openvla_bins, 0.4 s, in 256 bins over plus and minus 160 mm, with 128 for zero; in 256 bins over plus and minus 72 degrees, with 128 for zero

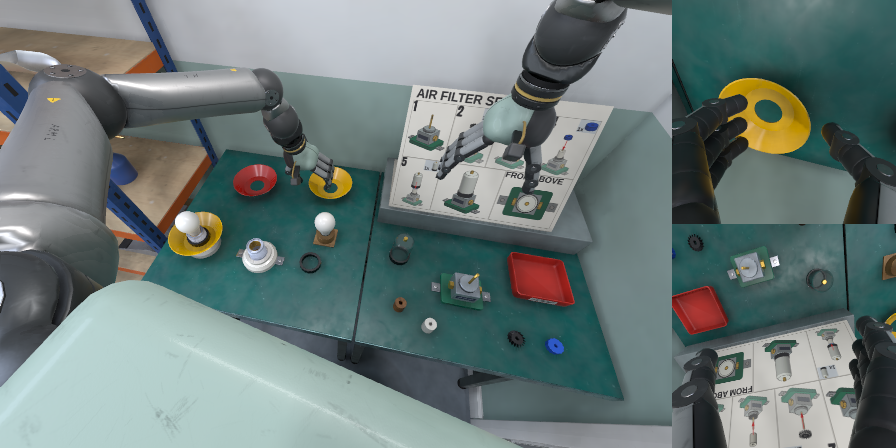R 271 -90 501, 0 57 82, -93 -31 21, 126, tips 0 -75 145, 23 74 147, 0 74 147, -23 74 147. L -66 -133 814, 24 41 88, -96 -4 28, 72, tips 0 46 145, 23 -42 147, 0 -43 147, -23 -43 146. Base. Camera 1475, 0 -57 -82

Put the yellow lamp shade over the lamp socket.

128 128 128 128 128 128 255 128 128 128 128 128 128 128 128 128 128 128 128 108 136 122 128 128 100 96 128 120 128 128 134 128 128 134 128 128 136 128 128 128 128
